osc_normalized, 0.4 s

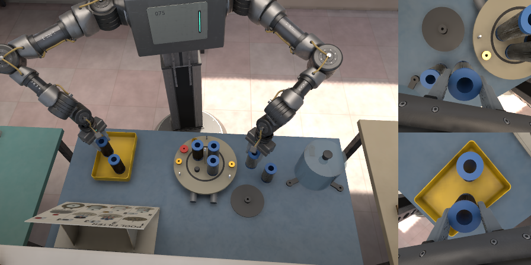R 359 -395 142, 13 16 -98, 76 -65 0, 50. L 527 243 176, 11 -17 -98, -83 -56 0, 51. Base. Camera 1050 -32 1319, -50 5 -86, 13 99 -2

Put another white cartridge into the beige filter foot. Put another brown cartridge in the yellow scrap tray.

[0.002, 0.002, -0.213, 0.000, 0.000, 0.000, 0.27, 0.358, -0.392, 0.001, 0.000, 0.000, 0.000, 0.26, 0.000, 0.000, 0.000]
